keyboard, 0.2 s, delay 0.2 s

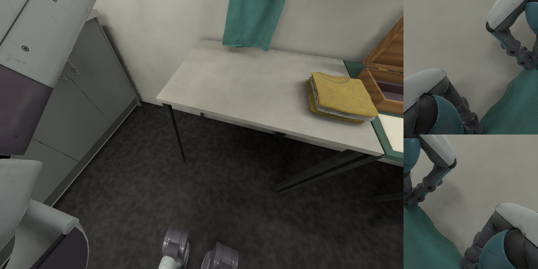R 346 -43 828, 13 88 45, -11 -44 89, 0, tips 21 48 153, 30 61 154, 6 60 153. L 183 -42 875, 13 89 44, -56 43 -71, 0, tips 21 -51 154, 32 -60 154, 6 -65 155. Base. Head 17 57. Camera 411, 0 84 55, 100 0 0

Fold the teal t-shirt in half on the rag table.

R> a1 f4 s2 L> f3 s1
